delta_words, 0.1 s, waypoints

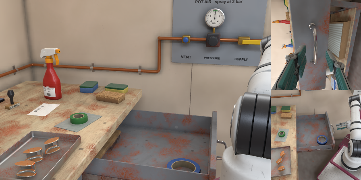R 372 507 897, -93 26 26, 25 97 -7, 45. Camera 571, 0 30 95, 100 1 0

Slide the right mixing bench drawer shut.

R left 6 down 2 away 1
